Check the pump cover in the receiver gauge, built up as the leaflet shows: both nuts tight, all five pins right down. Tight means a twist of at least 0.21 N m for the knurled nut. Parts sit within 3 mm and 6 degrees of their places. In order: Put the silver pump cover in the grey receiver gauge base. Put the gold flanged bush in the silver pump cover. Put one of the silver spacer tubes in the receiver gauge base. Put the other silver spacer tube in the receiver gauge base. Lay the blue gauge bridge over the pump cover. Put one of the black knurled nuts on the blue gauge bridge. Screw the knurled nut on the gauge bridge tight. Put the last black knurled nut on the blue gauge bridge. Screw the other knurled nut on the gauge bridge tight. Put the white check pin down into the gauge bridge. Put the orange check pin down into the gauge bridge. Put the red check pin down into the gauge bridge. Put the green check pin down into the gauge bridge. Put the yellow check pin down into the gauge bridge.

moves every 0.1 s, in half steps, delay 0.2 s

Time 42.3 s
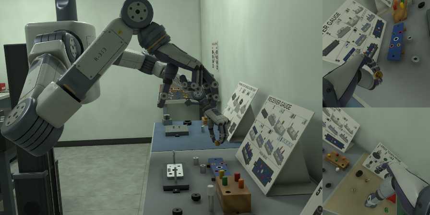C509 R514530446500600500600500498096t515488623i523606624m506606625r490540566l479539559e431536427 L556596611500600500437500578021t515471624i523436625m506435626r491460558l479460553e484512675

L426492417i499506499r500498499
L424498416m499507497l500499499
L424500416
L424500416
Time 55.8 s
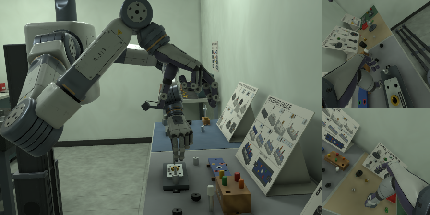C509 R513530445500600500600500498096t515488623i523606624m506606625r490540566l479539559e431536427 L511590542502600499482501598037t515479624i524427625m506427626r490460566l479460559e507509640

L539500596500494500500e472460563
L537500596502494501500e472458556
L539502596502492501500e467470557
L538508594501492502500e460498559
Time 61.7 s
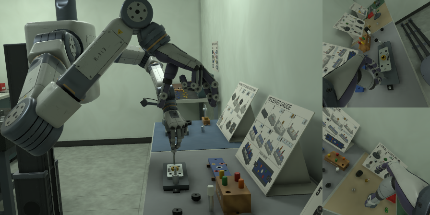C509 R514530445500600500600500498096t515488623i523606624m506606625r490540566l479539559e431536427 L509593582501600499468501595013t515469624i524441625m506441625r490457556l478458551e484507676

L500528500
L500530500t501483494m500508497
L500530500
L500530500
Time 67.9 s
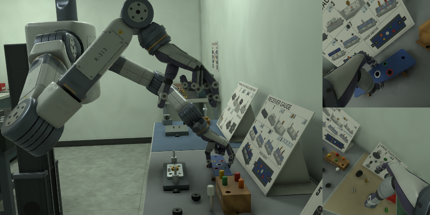C509 R514530445500600500600500498096t515488623i523606624m506606625r490540566l479539559e431536427 L551608565500600500400500502052t515486624i524419625m507419625r490460558l479460553e497537640

L470418496r499499499l500499499e510468517
L443436490e504480516
L418462487e497496510
L402484485r500499499e493512502
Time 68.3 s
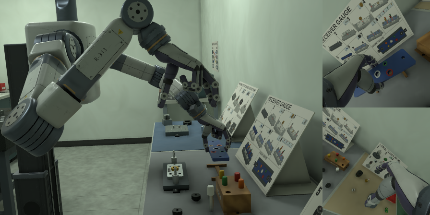C509 R514530445500600500600500498096t515488623i523606624m506606625r490540566l479539559e431536427 L546592564500600500400500502052t515486624i524419625m507419625r490459557l478458551e499530644

L392498484e491522495
L393500482e493524488
L397502481e493528481
L403508483e492532477
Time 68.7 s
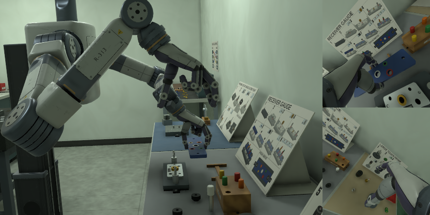C509 R514530445500600500600500498096t515488623i523606624m506606625r490540566l479539559e431536427 L526588561500600500400500502052t515486624i524419625m507419625r490458556l478458551e498532645

L432518489e491528481
L466528495e491522489
L490524499e493512496
L498512499e497504497
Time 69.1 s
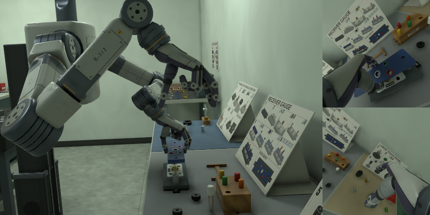C509 R513530445500600500600500498096t515488623i523606624m506606625r490540566l479539559e431536427 L508591558500600500400500502052t515486624i524419625m507419625r490458556l478458551e496538641

Le501500498
hold
hold
hold
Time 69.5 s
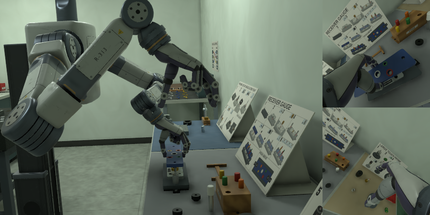C509 R514530446500600500600500498096t515488623i523606624m506606625r490540566l479539559e431536427 L508594558500600500400500502052t515486624i524419625m507419625r490458556l478458551e495540641

L499500502
L501504504498498499500
L499504502
L500502500
L498502499
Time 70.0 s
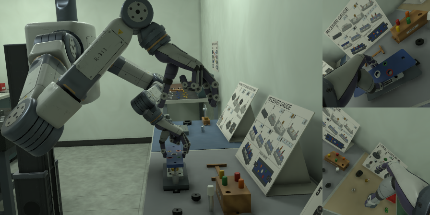C509 R514530445500600500600500498096t515488623i523606624m506606625r490540566l479539559e431536427 L508595558500600500400500501052t515486624i524419625m507419625r490458556l478458551e494540641

L500504500
L500506500
L500508500
L498510499
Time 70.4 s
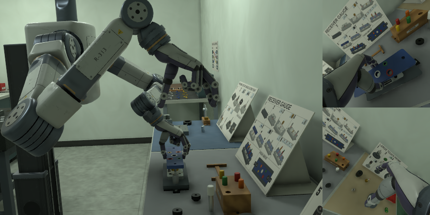C509 R514530445500600500600500498096t515488623i523606624m506606625r490540566l479539559e431536427 L508596558500600500400500501052t515486624i524419625m507419625r490458556l478458551e494541641

L498508499
L500504500
L500500500
hold
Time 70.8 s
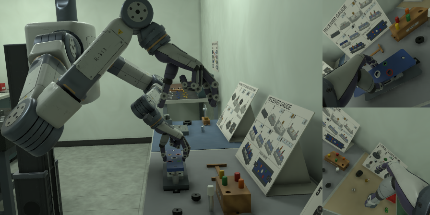C509 R514530445500600500600500498096t515488623i523606624m506606625r490540566l479539559e431536427 L508599558500600500400500501052t515486624i524419625m507419625r490458556l478458551e493542641

hold
L500498500
L500500500
L500502500
L500504500
L500506500
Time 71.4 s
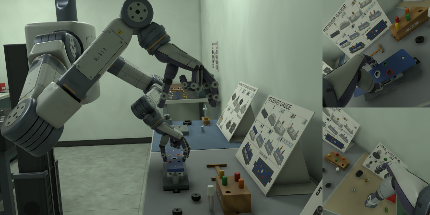C509 R514530445500600500600500498096t515488623i523606624m506606625r490540566l479539559e431536427 L508599558500600500400500501052t515486624i524419625m507419625r490458556l478458551e493542641

L500508500
L498510499
L498508499
L500506500
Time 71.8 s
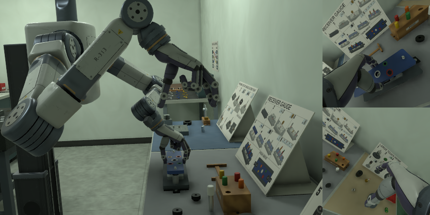C509 R514530445500600500600500498096t515488623i523606624m506606625r490540566l479539559e431536427 L508601558500600500400500501052t515486624i524419625m507419625r490458556l478458551e493543641

L500504500
hold
hold
Lt502481497i499510499m499510498
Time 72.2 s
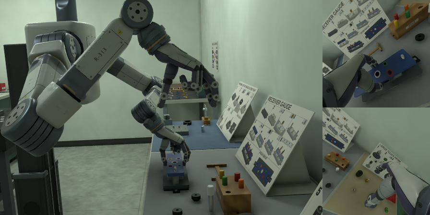C509 R514530445500600500600500498096t515488623i523606624m506606625r490540566l479539559e431536427 L508603558500600500400500501052t515486624i524419625m507419625r490458556l478458551e492544641

Lt500501500i500501500m500501500
Lt500502500i500498500m500498500
Lt500503500i500496500m500496500
Lt500511499i500490500m500490500r500501502l500501501
Lt500509500r500503503l500500503
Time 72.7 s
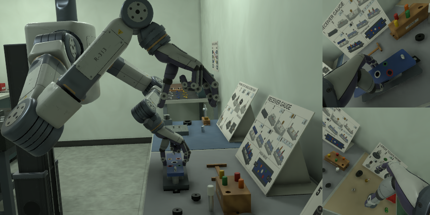C509 R514530445500600500600500498096t515488623i523606624m506606625r490540566l479539559e431536427 L508603558500600500400500501056t515488624i524418625m507417625r490458556l478458551e492543641

Lt500504500i500498500m500498500r500501506l500501504
Lm499502500r500500504l501503504
Lt500498500i499503500r500501503l501502505
Lr500500502
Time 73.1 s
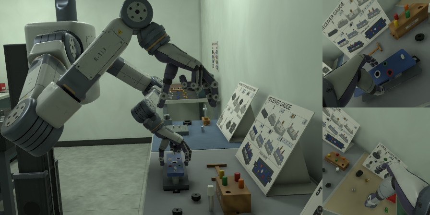C509 R513530445500600500600500498096t515488623i523606624m506606625r490540566l479539559e431536427 L508603558500600500400500501073t515497624i524409625m507409625r490460560l478459554e492544641

R501502504t500505501i500493501m500494500 L500496500m500501500r500500502
R504516524500494500500t500512501i500485501m500488500 L500476500500502500500t500499500r500500502l500500501e510484501
R507534548500486500500t500512501i501486501m500488500 L501450502500504500500r500500502l500500501e517472507
R509550569500482500500t500513500i501489500m500488500 L501424511500514500500e518456524
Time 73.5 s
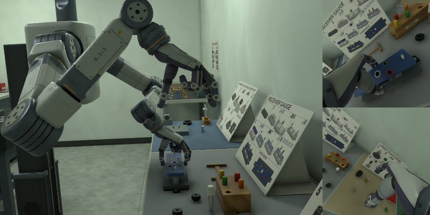C509 R514530446500600500600500498096t515489623i523603625m506605625r490540566l479539559e431536427 L508602558500600500400500501069t515495624i523412625m506411625r490460564l479461559e492543641

R511560584500478500500t500512500i500489500m500488500 L501410525502526501500e514442548
R512564589500476500500t500512500i500490500m500488500 L502414551502532501500e501428577
R512566589500476500500t500511500i500495500m500488500 L505428572499532502500e479424602
R513566587500478500500t500511499i500496499m500495499r500500499l500500499 L505448587499532502500e454428620
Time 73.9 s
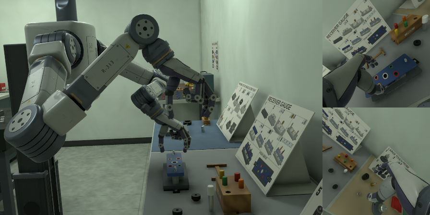C509 R516540459500600500599500510066t515506624i524585626m506588625r490540566l479539559e432541430 L508588561500600500401500511068t515495624i523412625m506412625r490460565l478461559e495534646

R511568584500478500500t500502500i500496500m501496500l501500500 L506464597500532500500e429428625
R510570582501476498500t500505499i500495499m500496499 L505478601500532500500
R511574580502476499500t501520496i499489498m500488497r500500498l500501498 L505488605500532500500
R510576576502476501500t500506500i500497500m500497500r499500500l499500500 L505496605500530500500
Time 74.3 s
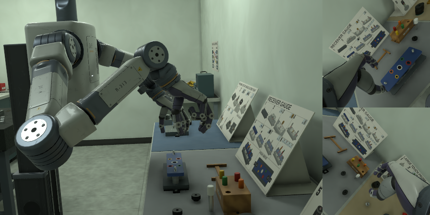C509 R518554478500600499596500527045t515518624i524578625m506578625r490540566l479539559e434547434 L509576578500600500406500535068t515495624i523412625m506412625r490460565l478461559e486519670

R510578574500478500500t500493501i500504501m500504501r500500501l500500501 L505498605499530502500
R512584568500478500500m500507502 L505500605499532502500
R509588563500476500500 L507500606500532500500
R506594552500476500500 L508500604500532500500
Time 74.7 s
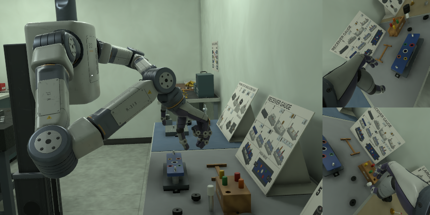C509 R520571495500600500590500544033t515525624i524573625m506573624r490540565l478539559e436555442 L510574601500600501417499555068t515495624i523412625m506412625r490460565l478461559e462507691

R506596539501478498500 L507500600500532500500
R504596522501484498500e483524524 L507500600500532500500
R502590509500490500500e479520521 L507500600500532500500
R499574502 L506500604500532500500
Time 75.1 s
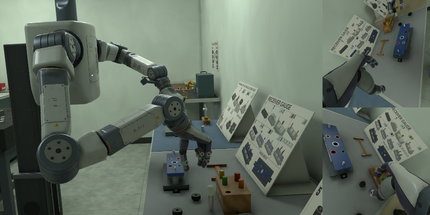C509 R522590506500600500581500559044t515518624i524576625m506576625r490540566l479539560e436561448 L511574624500600501432499573068t515495624i523412625m506412625r490460565l478461559e442500698

R500552500 L504500603500532500500
R500530500 L503510578500526500500
R500514500 L503518549500520500500
L504520524500512500500
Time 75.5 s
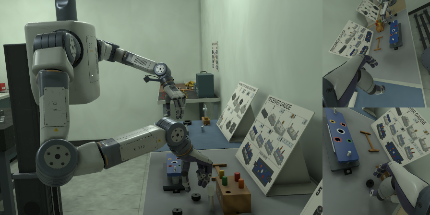C509 R522606508499600500578501563044t515518624i524576625m506576625r490540566l479539560e433564452 L512574646500600501450500587068t515495624i523412625m506412625r490460565l478461559e433498699

R501502498 L502514509500506500500
hold
hold
hold
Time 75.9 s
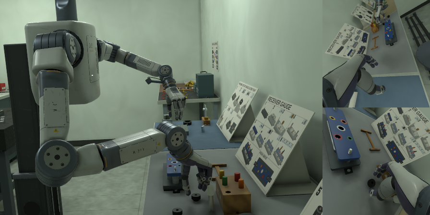C509 R522608508500600500578500562044t515518624i524576625m506576625r490540566l479539560e433565452 L513577653500600500459500591068t515495624i523412625m506412625r490460565l478461559e434498699

hold
R500512500t500503500i500497500m500496500
R500524500t500505500i500495500m500495500
R500526500m500495500
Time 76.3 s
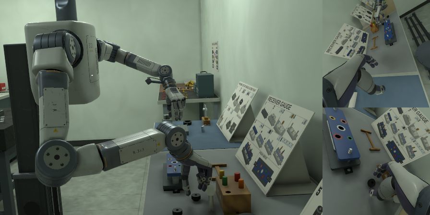C509 R522608508500600500578500562044t515518624i524576625m506576625r490540566l479539560e433565452 L513578653500600500459500591068t515495624i523412625m506412625r490460565l478461559e434498699

R500520500t500504500i500495500m500495500
R499512502t500503500i500495500m500495500
R499506502t500503500i500495500m500495500
Rt500503500i500495500m500495500
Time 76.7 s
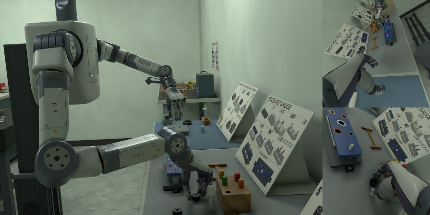C509 R522613507500600500578500562033t515522624i524571625m506570625r490540566l479539560e432566453 L513578653500600500459500591068t515495624i523412625m506412625r490460565l478461559e434498699

Rt500503500i500495500m500495500
Rt499503500i500495500m500495500
Rt500503499i500499499m500498499
Rt501511497i499496498m500496497r500500498l500500498
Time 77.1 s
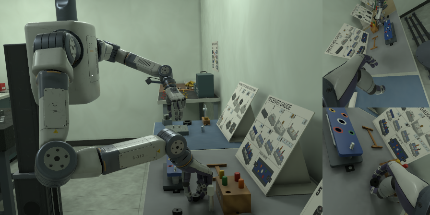C509 R522614508500600500578500562025t516525624i524565626m506564626r490540566l479539560e432566454 L513578653500600500459500591068t515495624i523412625m506412625r490460565l478461559e434498699

Rt502520494i499492497m500492496r500500497
Rt502521494i499491497m500491496l501500497
R500494500i499490497m500490496r500500497
R500484500i498490497r500500497l501501498
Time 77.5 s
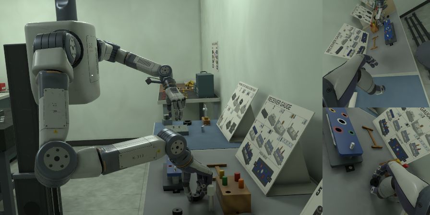C509 R522614508500600500578500562022t515527624i524564625m506563625r490540564l479539558e432566454 L513578653500600500459500591068t515495624i523412625m506412625r490460565l478461559e434498699

R500466500r500500497l500500498
R500446500r500500497l500500498
R499424502501496498500
R499412512500492500500r500501497l500501498
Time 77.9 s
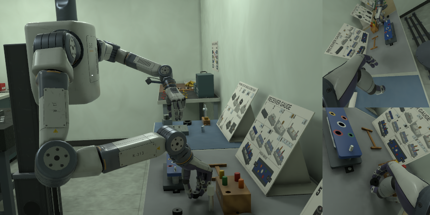C509 R522610508500600500578500562021t516528624i524563625m507563625r491540561l479540555e432565453 L513578653500600500459500591068t515495624i523412625m506412625r490460565l478461559e434498699

R494418544502486501500
R487438575500482500500
R482464599499480502500r499501499l500501498
R482486609499480502500
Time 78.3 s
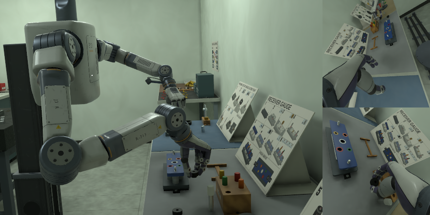C509 R521593512501600500574499567021t516528624i524563625m507563625r491541558l479540553e438562450 L513577653500600500459500591068t515495624i523412625m506412625r490460565l478461559e434498699

R480496613500480500500e540530565
R479498610500480500500r500501499e536528571
R479500610502478501500
R482500609502480501500
